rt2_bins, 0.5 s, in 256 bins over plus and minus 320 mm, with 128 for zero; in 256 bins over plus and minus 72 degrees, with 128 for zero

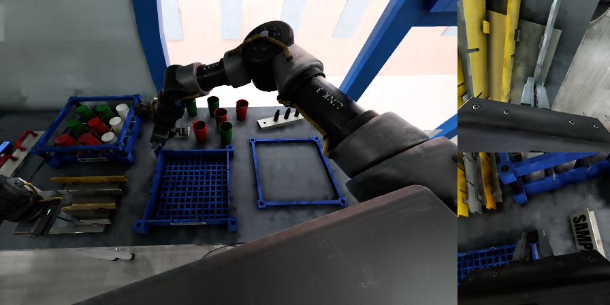R 591 122 940, 14 49 -86, 97 -26 1, 18. L 399 416 881, 0 0 -100, -96 27 0, 3. Base. Head -17 54. Camera 120 -21 1451, 56 -17 -81, -29 -96 0

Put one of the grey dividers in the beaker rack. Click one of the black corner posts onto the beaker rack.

0 128 128 126 128 128 128 175 128 125 146 128 128 128 255 128 128 128 128 128
